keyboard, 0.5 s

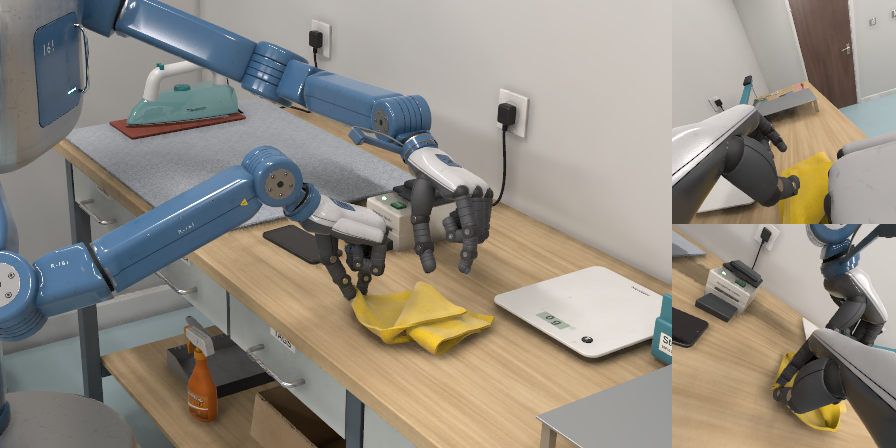R 49 823 1675, 13 99 5, 92 -14 36, 0, tips 20 54 177, 23 76 179, 9 62 91, -14 58 81, -31 58 73. L 193 749 1622, 0 90 -44, -69 31 65, 31, tips 21 -31 176, 21 -104 178, 9 -62 106, -14 -57 94, -30 -55 84. Camera 861, 1 39 92, 100 -2 0

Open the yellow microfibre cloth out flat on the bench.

R> a54 r5 w24 i5 q3 l11 middle 0 2 -2 ring 0 1 -1 little 0 1 -1 L> a18 f19 w32 i18 q2 l1
